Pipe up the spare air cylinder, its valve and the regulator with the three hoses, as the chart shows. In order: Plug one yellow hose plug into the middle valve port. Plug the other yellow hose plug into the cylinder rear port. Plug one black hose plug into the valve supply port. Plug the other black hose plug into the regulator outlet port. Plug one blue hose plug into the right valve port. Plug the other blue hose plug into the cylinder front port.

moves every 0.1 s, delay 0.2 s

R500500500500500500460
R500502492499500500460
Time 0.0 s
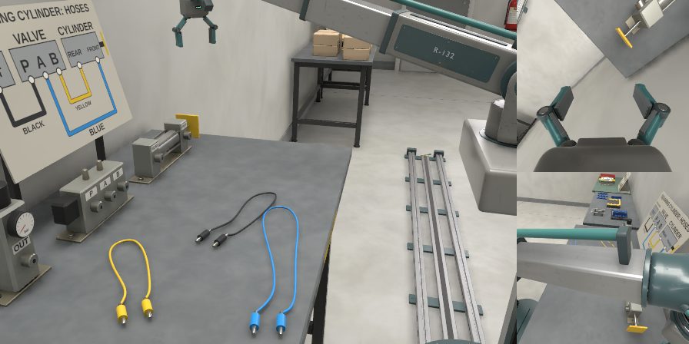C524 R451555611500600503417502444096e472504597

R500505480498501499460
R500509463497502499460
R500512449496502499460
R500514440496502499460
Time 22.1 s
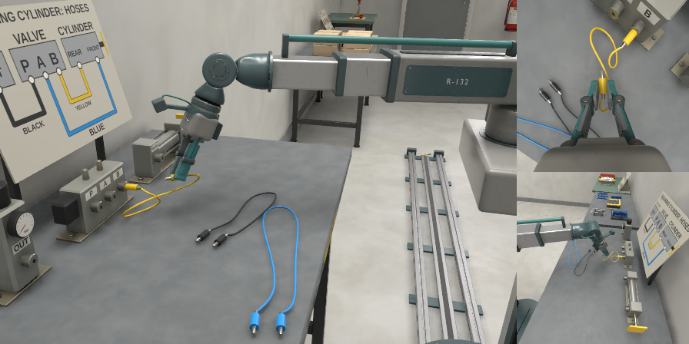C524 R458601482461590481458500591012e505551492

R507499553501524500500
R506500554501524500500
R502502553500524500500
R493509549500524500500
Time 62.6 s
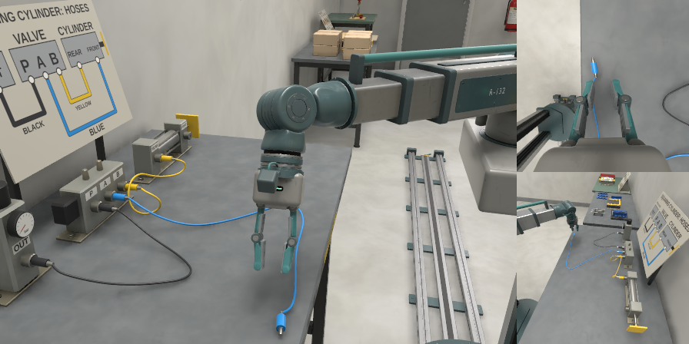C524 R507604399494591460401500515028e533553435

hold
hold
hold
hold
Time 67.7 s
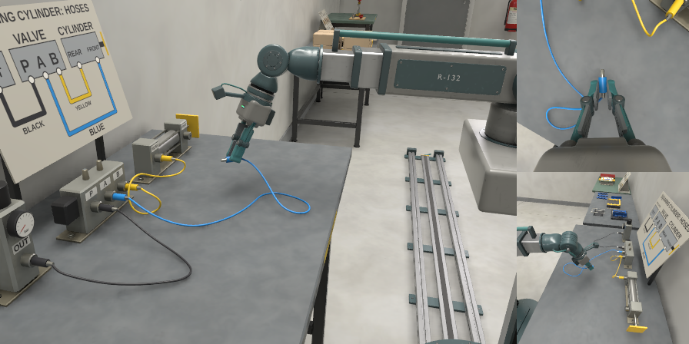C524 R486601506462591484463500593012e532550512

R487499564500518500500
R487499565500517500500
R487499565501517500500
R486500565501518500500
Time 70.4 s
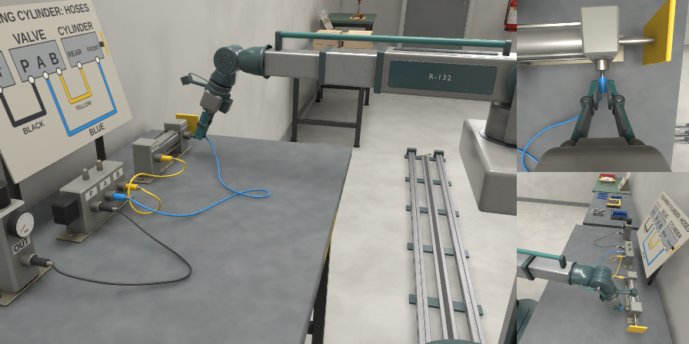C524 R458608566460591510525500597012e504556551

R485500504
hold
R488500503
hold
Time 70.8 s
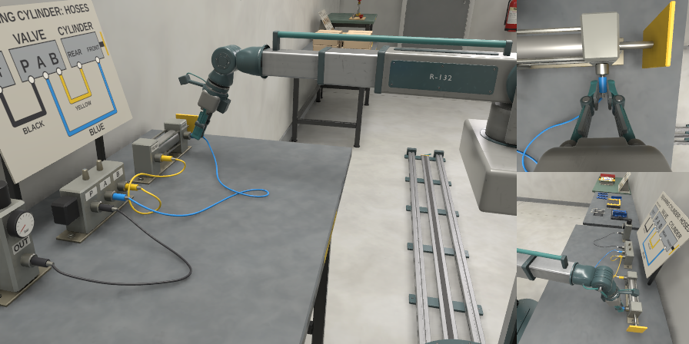C524 R456608566460591511525500597012e502557552

hold
R496499501500500502500
R501499499500500501500
R503499499500500500500
hold
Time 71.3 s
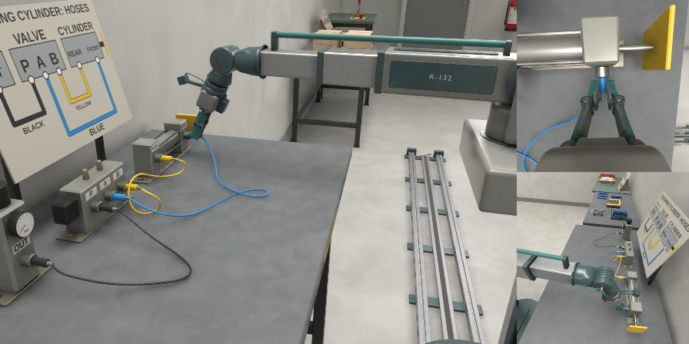C524 R455608566460591510525500597012e501557552

hold
hold
R503499499500500500515
hold
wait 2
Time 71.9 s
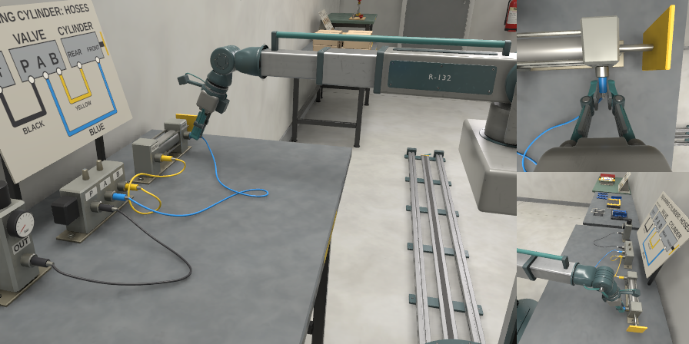C524 R455608566460591511525500597012e502556552

hold
hold
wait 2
R504490499
R509479497
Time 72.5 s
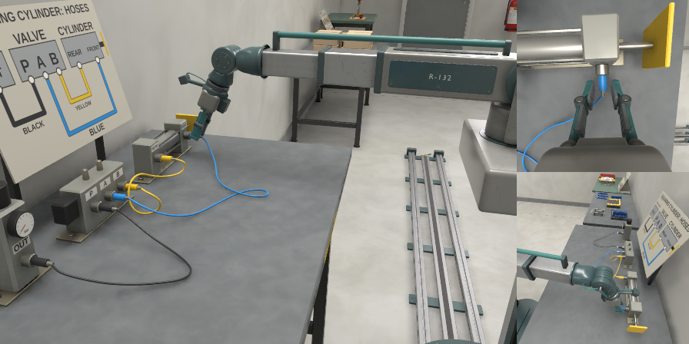C524 R456608566460591511525500597028e502556551

R516466496
R521459494
R527456493
R532456491500500500540
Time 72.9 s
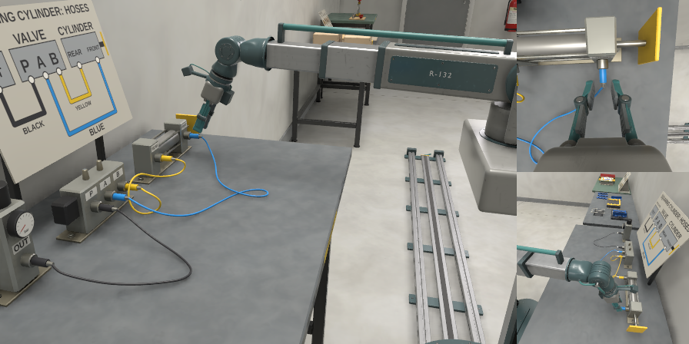C524 R460600565460591511525500597028e505551551

R538459490500500500540
R542463489500500500540
R543467489500500500540
R541470489500500500540
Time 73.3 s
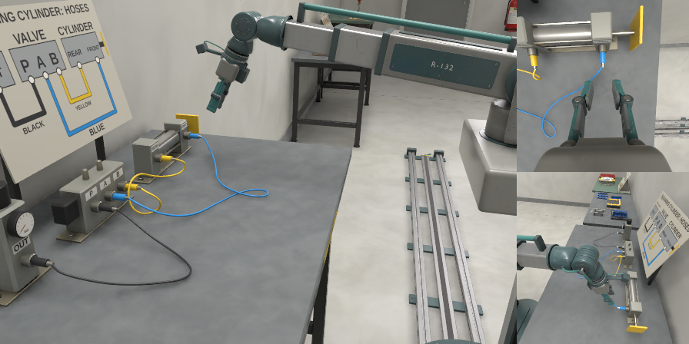C524 R471585562460591511525500597037e515538548

R534476491500500499540
R526482493
R515489496
hold
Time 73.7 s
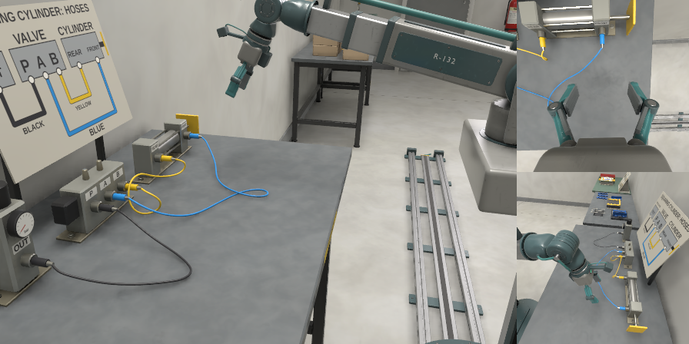C524 R485575558460591511525500597087e529529544

hold
hold
hold
hold
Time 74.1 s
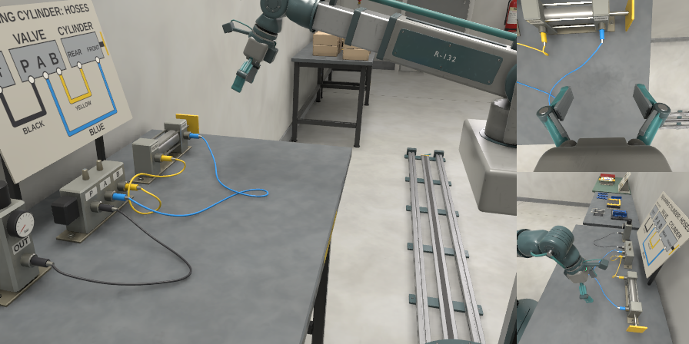C524 R488573558460591511525500597096e533527543

hold
hold
hold
hold
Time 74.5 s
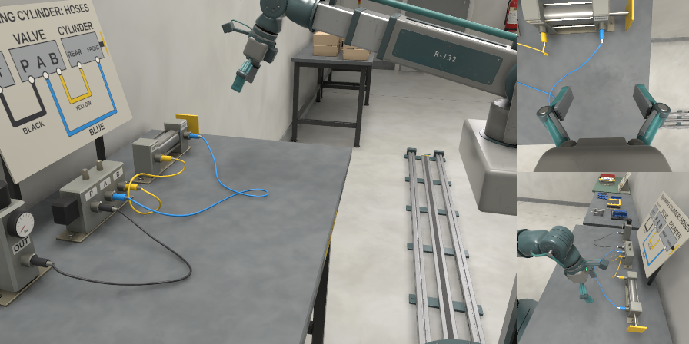C524 R488573558460591511525500597096e533527543

hold
hold
hold
hold
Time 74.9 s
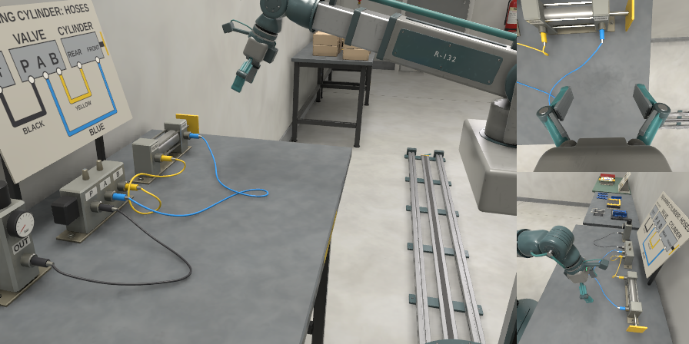C524 R488573558460591511525500597096e533527543

done
